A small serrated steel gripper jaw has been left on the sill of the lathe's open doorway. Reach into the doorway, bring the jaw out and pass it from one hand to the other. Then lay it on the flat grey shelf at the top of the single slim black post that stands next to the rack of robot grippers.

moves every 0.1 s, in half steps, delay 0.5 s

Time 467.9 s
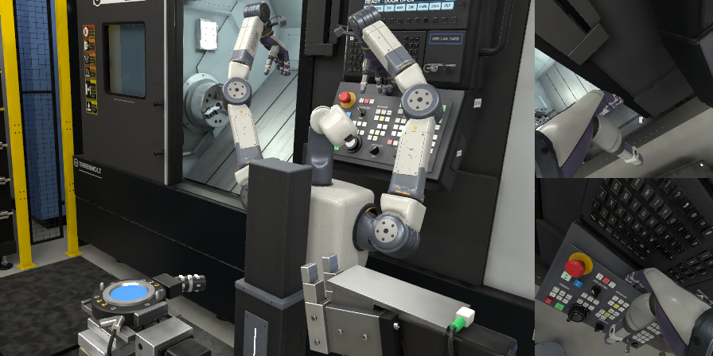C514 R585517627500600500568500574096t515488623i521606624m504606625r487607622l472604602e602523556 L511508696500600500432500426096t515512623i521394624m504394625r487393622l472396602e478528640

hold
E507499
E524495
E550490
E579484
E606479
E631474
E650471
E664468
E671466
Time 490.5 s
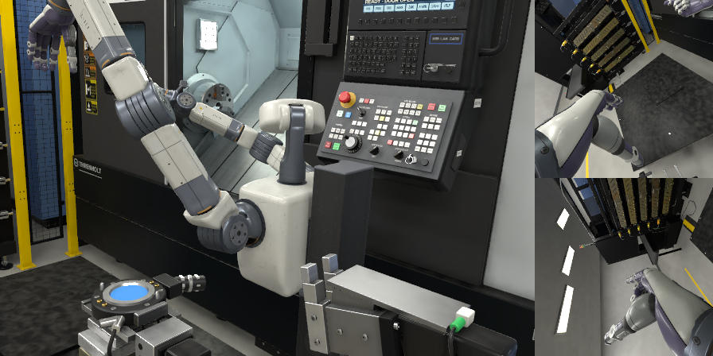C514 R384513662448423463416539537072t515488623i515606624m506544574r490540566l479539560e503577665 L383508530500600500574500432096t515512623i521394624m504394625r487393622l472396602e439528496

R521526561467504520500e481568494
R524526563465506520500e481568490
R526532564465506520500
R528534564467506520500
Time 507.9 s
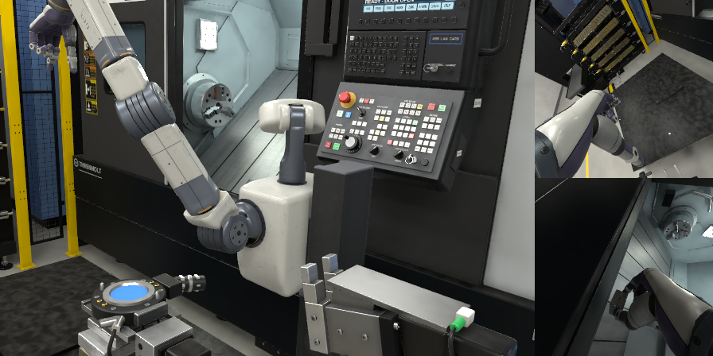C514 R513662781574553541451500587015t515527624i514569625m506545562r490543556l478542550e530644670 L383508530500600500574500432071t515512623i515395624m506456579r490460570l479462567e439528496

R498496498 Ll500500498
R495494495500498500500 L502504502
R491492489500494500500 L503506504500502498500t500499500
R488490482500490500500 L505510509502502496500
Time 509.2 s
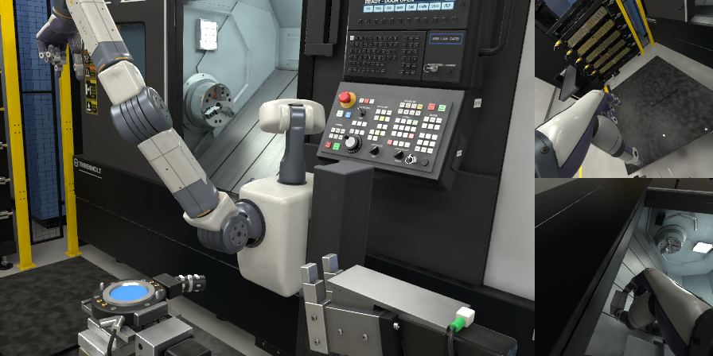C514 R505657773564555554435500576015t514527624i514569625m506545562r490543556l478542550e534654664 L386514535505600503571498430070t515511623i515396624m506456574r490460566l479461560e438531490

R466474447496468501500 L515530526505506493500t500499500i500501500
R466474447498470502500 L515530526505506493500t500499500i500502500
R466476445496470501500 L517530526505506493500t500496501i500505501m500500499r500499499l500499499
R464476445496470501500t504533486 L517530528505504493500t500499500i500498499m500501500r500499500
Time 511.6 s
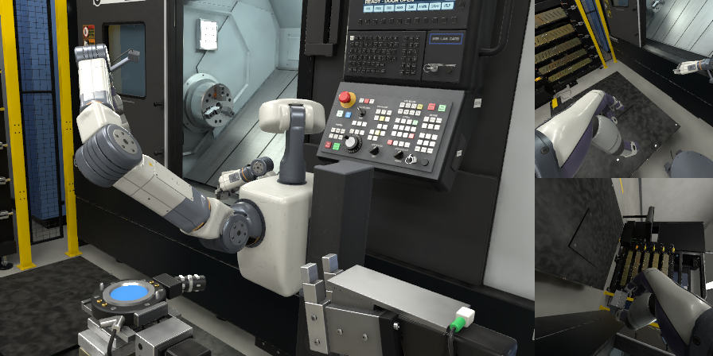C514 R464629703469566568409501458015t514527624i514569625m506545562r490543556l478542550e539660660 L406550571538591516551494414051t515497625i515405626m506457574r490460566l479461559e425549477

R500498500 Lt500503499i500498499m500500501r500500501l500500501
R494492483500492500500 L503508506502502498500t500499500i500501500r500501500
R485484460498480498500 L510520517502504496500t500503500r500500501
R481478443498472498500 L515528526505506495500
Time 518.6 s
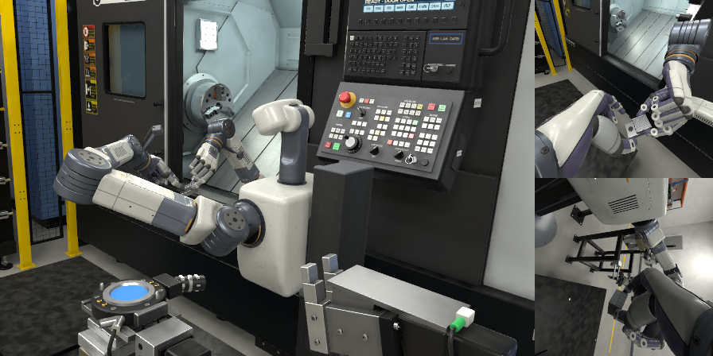C514 R446598617439577482531502405015t519527624i515568625m506545562r490543556l478542550e508622669 L434595612570568522529501404034t515487624i515420625m506456574r490460566l478461560e405564496

L510508502m500500501r499500500
L508508504m500500501r500500501
L507508502t499500500i499500500
L507510502t500499500i500501500
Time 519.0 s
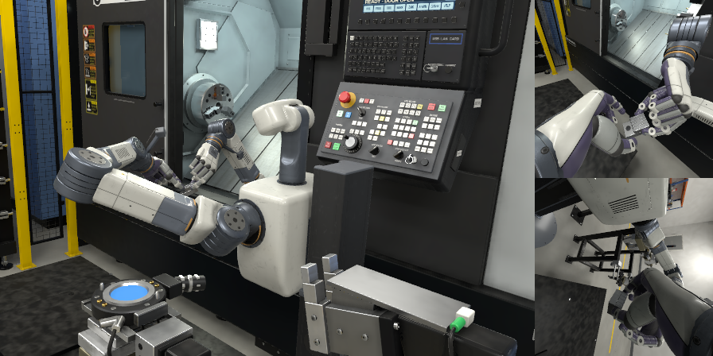C514 R446598617439577482531502405015t519527624i515569625m506545562r490543556l478542550e508623669 L437597613569568522530501405031t515485624i515421625m506456574r490460566l478461560e406564496

L508508501
L510508502r500500499
L510508502
Rt500533486i505466485 L510508502
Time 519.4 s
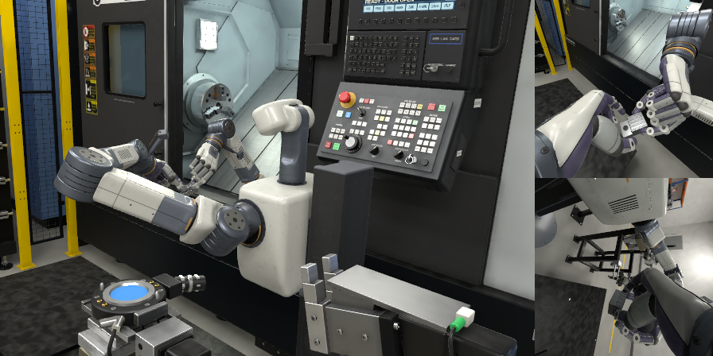C514 R446598617439577482531502405015t518527624i516569625m506545562r490543556l478542550e508622669 L438599613569568522530501405031t515485624i515421625m506456575r490460567l479461560e406563497

L507506502
L504504502
hold
hold
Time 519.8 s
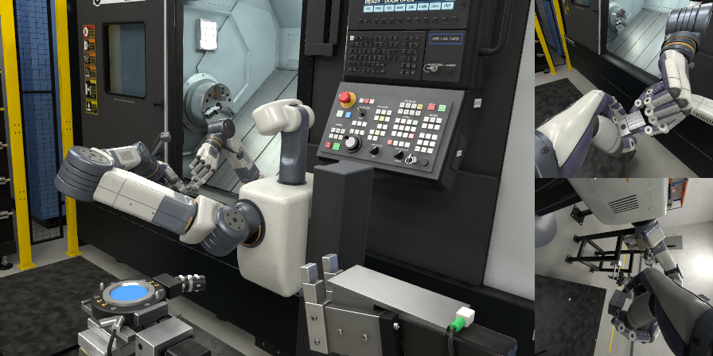C514 R446598617439577482531502405015t518527624i516569625m506545562r490543556l478542550e508622669 L440600614569568522530501405030t515485624i515422625m506456575r490460566l479461560e405563498

Lt500499500i500501500
Lt500495500i500505500
Rt500533487
Lt500496500i500505500
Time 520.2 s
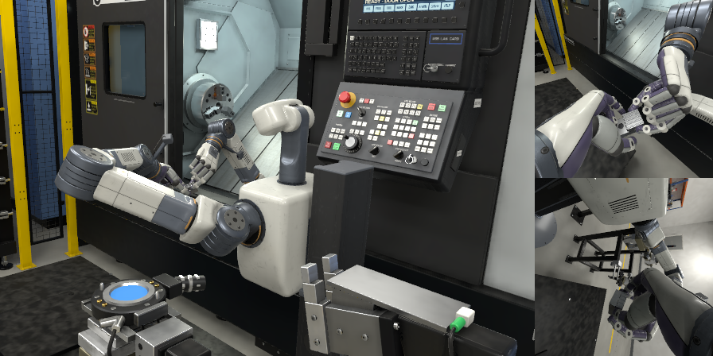C514 R446598617439577482531502405015t517526624i515569625m506545562r490543556l478542550e508622669 L441601614569568522530501405030t515484624i515422625m506456575r490460566l479461560e405563498

Lt500496500i500505500
Lt500496500i500505500
Lt500496500i500505500
Lt500496500i500500499
Lt500496500i500499500
Lt500494499i501509499m500500499
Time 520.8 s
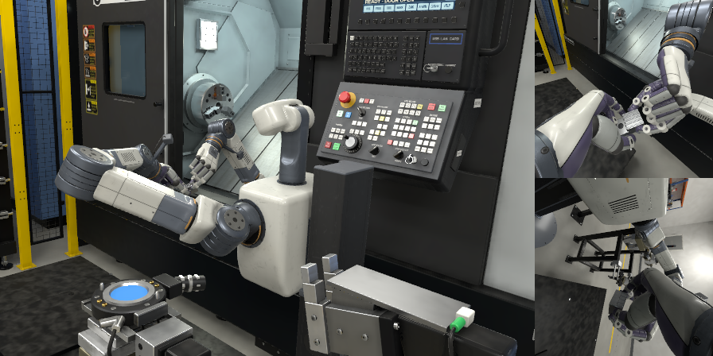C514 R446598617439577482531502405015t516527624i515569625m506545562r490543556l478542550e508622669 L441601614569568522530501405023t515480624i515427625m506456575r490460566l479461560e405563498

Lt502482495i503523494m500500497r500499498l500500498
Lt503470489i505534487r500500497
Lt503467487i505535485m500500497r500500497l501500497
Lt503466487i505535485m500500497r500500497
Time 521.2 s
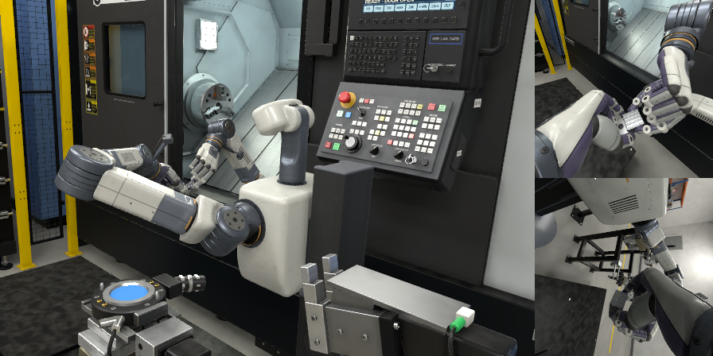C514 R446598617439577482531502405015t516526624i515569625m506545562r490543556l478542550e508623669 L441601614569568522530501405018t515476624i515429625m506456575r490460566l479461560e405563498

Lt503467487i505535485m500500497r500500497l501499497
Lm500500497r500500497
Lm500500497r500500497l500500498
Lm500500497r500499497l500500498
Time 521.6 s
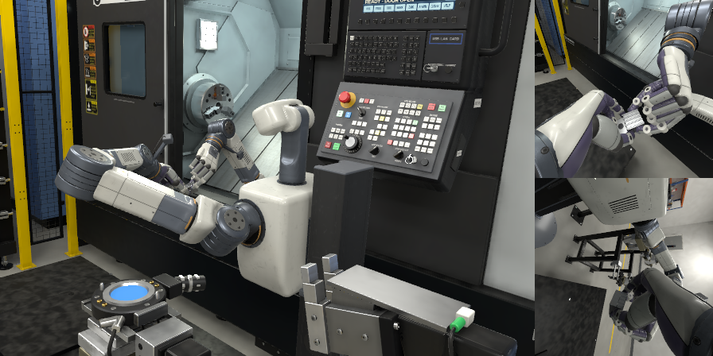C514 R446598617439577482531502405015t516527624i515569625m506545562r490543556l478542550e508622669 L441601614569568522530501405015t516474624i515431625m506456572r490460564l479461558e405563498

hold
Rt500533487i506465485 Lm500500497r500499498l500499498
Rt500524492i504475491
Rt500507498i501492498
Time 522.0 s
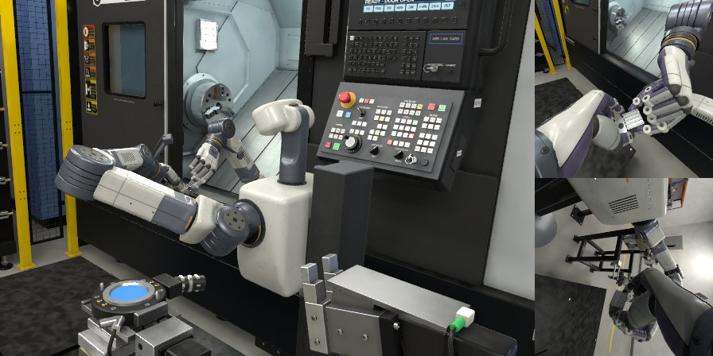C514 R446598617439577482531502405015t516527624i515569625m506545562r490543556l478542550e508622669 L441601614569568522530500405014t516473624i517431626m506456568r490460560l479460555e405563498

Rt500499500i500501500 Lt504467487m500499498r499499499l500499499
R500500500t500497500i500503500
Rt500494500i500505500m500500501
Rt500486500i500511500m500499505r500499502l500499501 Lr500499499
Rt500490500i500510500m500499506r500498506l501498505
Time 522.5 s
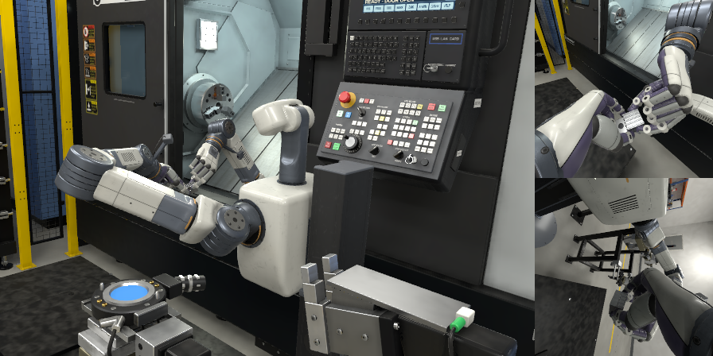C514 R446598617439577482531502405016t515526624i515569625m506545562r490543556l478542550e508622669 L441601614569568522530500405014t516473624i517431625m506456564r490459557l479459552e405563498

Ri500504500m500500506r500499504l501497505
Rt499500500i500499500m500500506r500497504l501498506
Rm500500505r500499505
Rm500499504l500501503
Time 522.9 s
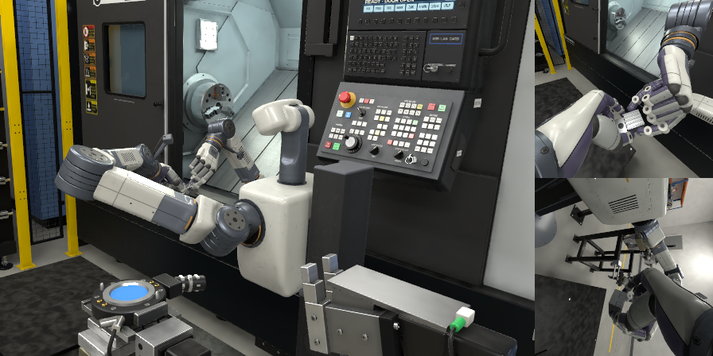C514 R446598617439577482531502405026t516519624i515576625m506545564r490543556l478542551e508622669 L441602614569568522530500405015t515473624i517431626m506455562r490458556l478458551e405563498

R506496501i500499500r500501503l500500502
R510492502m500500501
R518486506r500500501
R526480509e520474520
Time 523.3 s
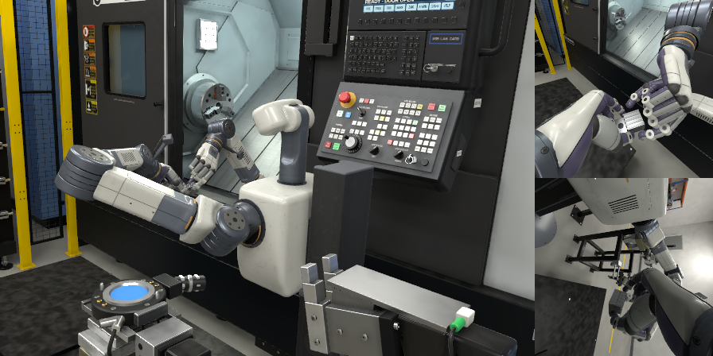C514 R446598617439577482531502405033t515514624i515580625m506544572r490540563l479539557e508622669 L441602614569568522530501405015t515473624i517431626m506455562r490457556l478458551e405563498

R537472510e534466531 Lt506467486
R544466512
R548464514
R543466514
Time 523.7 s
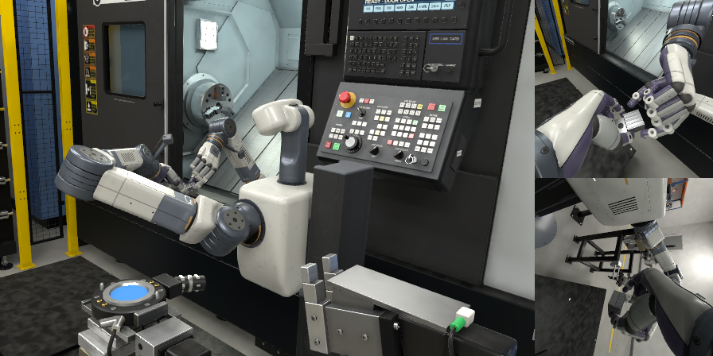C514 R448596617439577482531502405032t515514624i515579625m506543574r490540566l478539559e508622669 L441602614569568522530501405015t515473624i517431626m506455562r490457556l478458551e405563498

R528480508
hold
R500500500
hold
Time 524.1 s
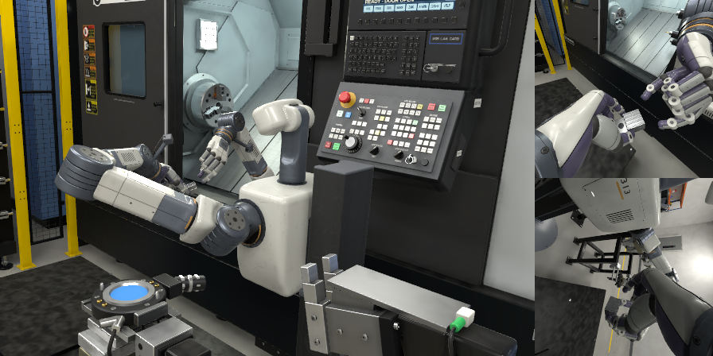C514 R456590620439577482531502405032t515514624i515579625m506544574r490540566l478539559e514616675 L441602614569568522530501405015t516473624i517431626m506455562r490457556l478458551e405563498

hold
hold
L495490494
L488482486500498503500
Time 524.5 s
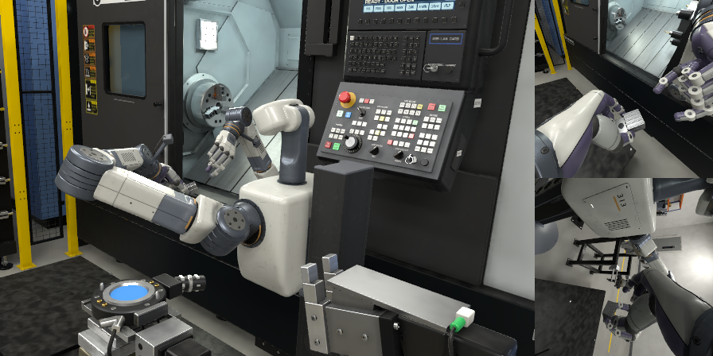C514 R460587621439577482531502405032t515514624i515579625m506544574r490540566l478539559e516615676 L441602614569568522530501405015t517473624i517431626m506455562r490457556l478458551e405563498

L479472478498496504500
L473462471498496507500
L466450463498496507500
L461442457496496508500
L460440452495496509500
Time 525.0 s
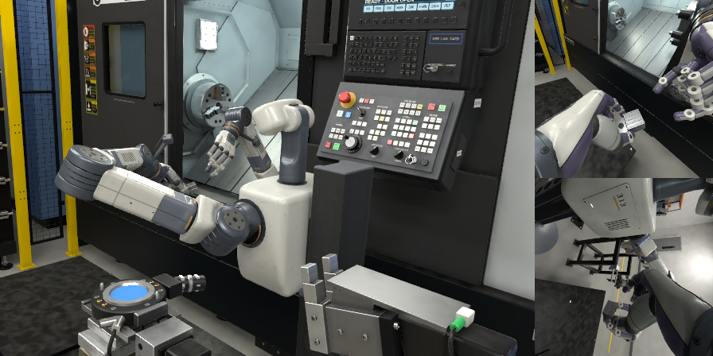C514 R460587621439577482531502405032t515514624i515579625m506544574r490540566l478539559e515615676 L440601614569569522530500405015t517473624i517431626m506455562r490457556l478458551e406563497

L457440452495496509500
L457442452496496508500
L457442455498496510500
L459442454496496511500
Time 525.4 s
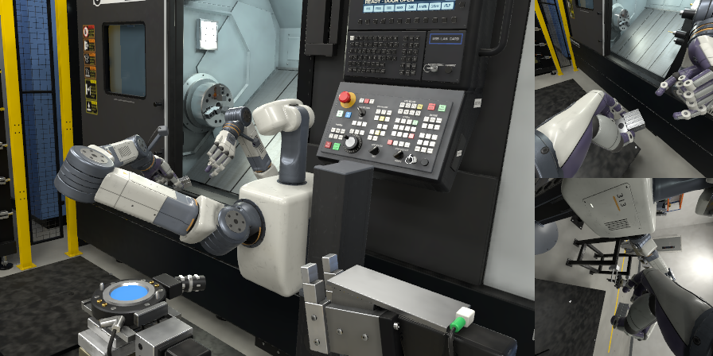C514 R460587621439577482531502405032t515514624i515579625m506544574r490540566l478539559e515615676 L434593607565572523533501406015t517473624i517431626m506455562r490457556l478458551e409562489

L460438452495496509500
L460438452495496509500
L459440454496496508500
L459442454496496508500
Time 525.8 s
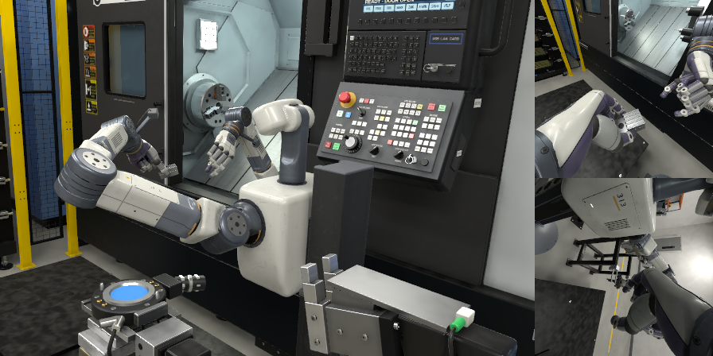C514 R460587621439577482531502405032t515514624i515579625m506544574r490540566l478539559e515615676 L425581597560577523536500407015t517473624i517431626m506455562r490457556l478458551e412562482

L456440453495496509500
L457438455496496511500
L458438457496496511500
L460440455496496511500
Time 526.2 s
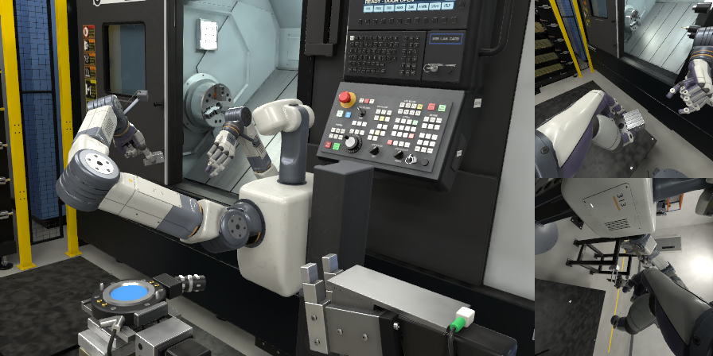C514 R460587621439577482531502405032t515514624i515579625m506544574r490540566l478539559e515615676 L417569588553581523539500408015t517473624i517431626m506455562r490457556l478458551e415561478

L460442455495496509500
L464448460496496508500
L470458468497496505500
L478468474498498504500
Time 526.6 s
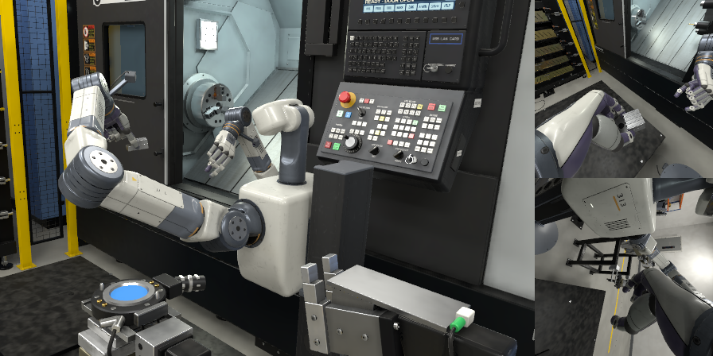C514 R460587621439577482531502405032t515514624i515579625m506544574r490540566l478539559e515615676 L408557578547585523542501409015t517473624i517431626m506455562r490457556l478458551e418558477

L486476483498498504500
L492486491
hold
hold
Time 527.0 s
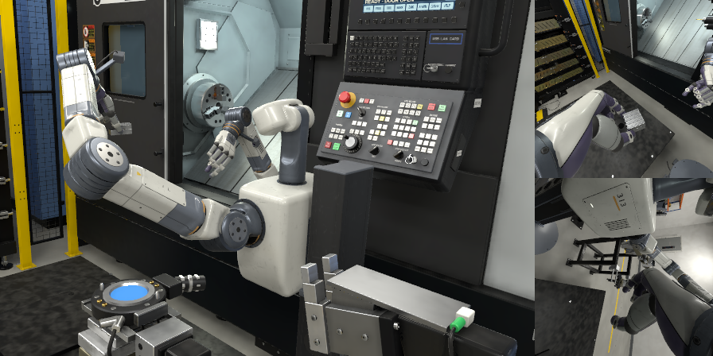C514 R460587621439577482531502405032t515514624i515579625m506544574r490540566l478539559e515615676 L400546569541589522545501411015t517473624i517431626m506455562r490457556l478458551e420554479

hold
hold
hold
B500500507
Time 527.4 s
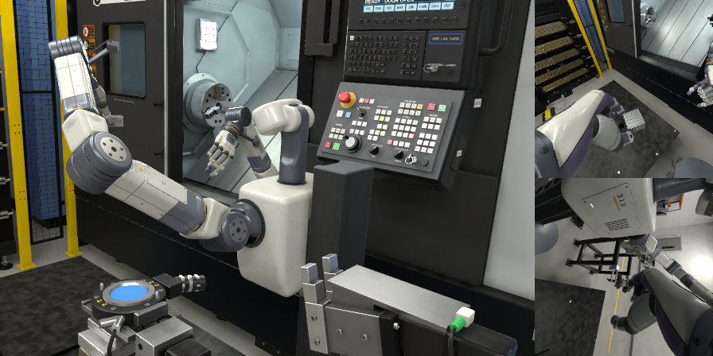C514 R460587621439577482531502405032t515514624i515579625m506544574r490540566l478539559e515615676 L397542566539590521546501411015t517473624i517431626m506455562r490457556l478458551e420553480

B500500519
B500500533
B500500546
B500500557
B500500566
B500500571
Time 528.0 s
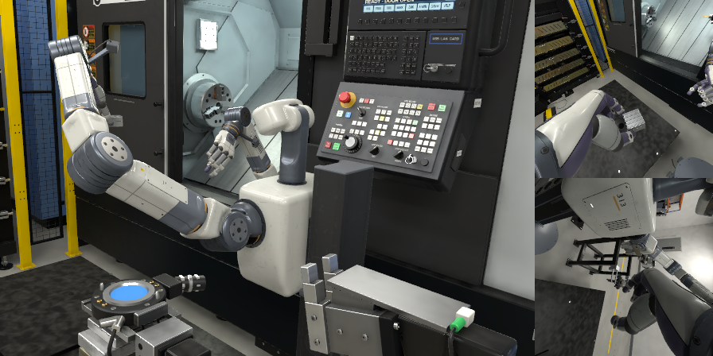C514 R458587620440577480533502406032t515514624i515579625m506544574r490540566l478539559e512615675 L396542563538590522548501412015t517473624i517431626m506455562r490457556l478458551e422553477

L502498499 B500500575
B500500576
B500500575
B500500569
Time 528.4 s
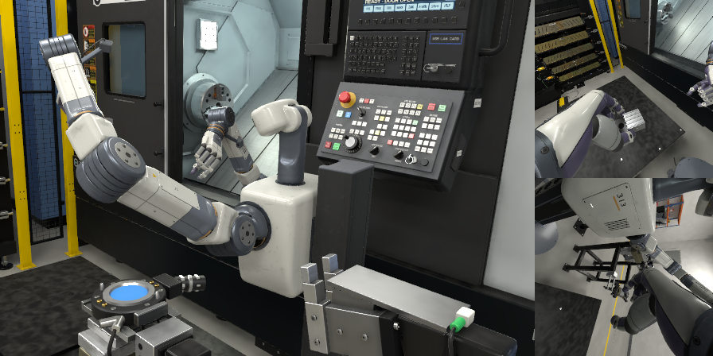C514 R448587607444577471548502412032t515514624i515579625m506544574r490540566l478539559e492615671 L396542542534590528561501421015t517473624i517431626m506455562r490457556l478458551e435553461

B500500563
B500500553
B500500542
B500500529
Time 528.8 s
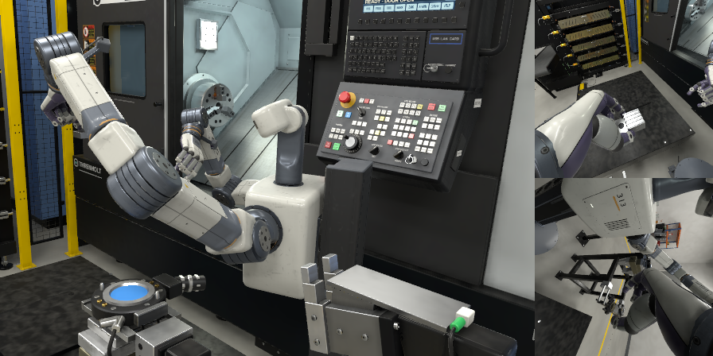C514 R437587587452577459566502425032t515514624i515579625m506544574r490540566l478539559e466615659 L401543512527590535577501437015t517473624i517431626m506455562r490457556l478458551e457553442

B500500515
hold
R500500502
hold
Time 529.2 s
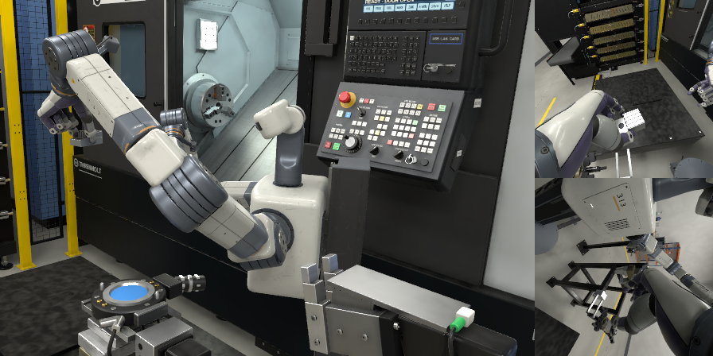C514 R432587571459577452577502437032t515514624i515579625m506544574r490540566l478539559e449615647 L409542491521590539587501450015t517473624i517431626m506455562r490457556l478458551e475553431

hold
hold
Lt503467487 E503500
E516498
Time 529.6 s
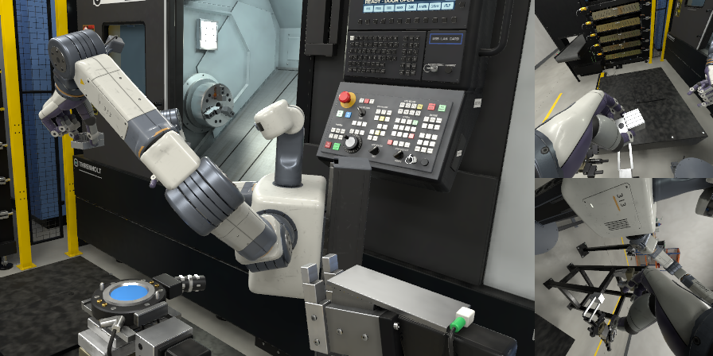C514 R431587569460577451579502439032t515514624i515579625m506544574r490540566l478539559e447615645 L410542488520590539588501452015t517473624i517431626m506455562r490457556l478458551e478553430

E541496
E573492
E604489
E630486
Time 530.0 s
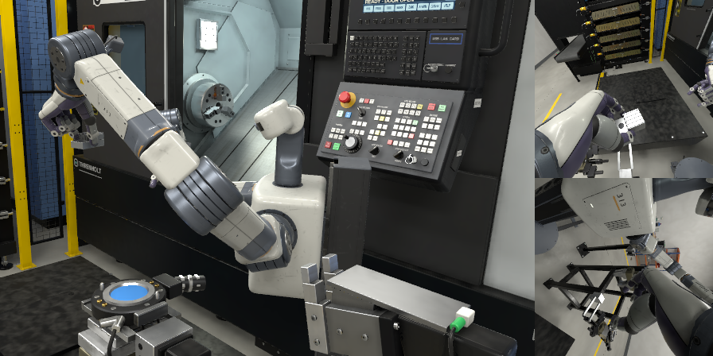C514 R431587569460577451579502439032t515514624i515579625m506544574r490540566l478539559e447615645 L410542488520590539588501452015t517473624i517431626m506455562r490457556l478458551e478553430

E649485
E658484
E658484
E649485
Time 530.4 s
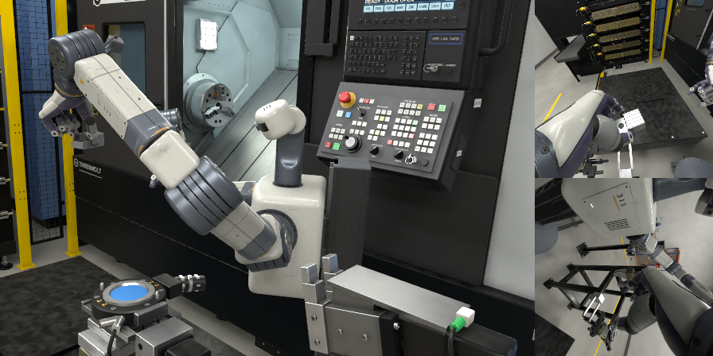C514 R431587569460577451579502439032t515514624i515579625m506544574r490540566l478539559e447615645 L410542488520590539588501452015t517473624i517431626m506455562r490457556l478458551e478553430

E630486
E604489
E570493
hold
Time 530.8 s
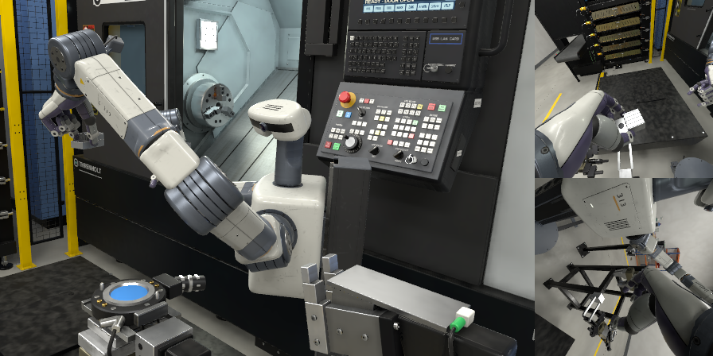C514 R431587569460577451579502439032t515514624i515579625m506544574r490540566l478539559e447615645 L410542488520590539588501452015t517473624i517431626m506455562r490457556l478458551e478553430

hold
hold
hold
hold
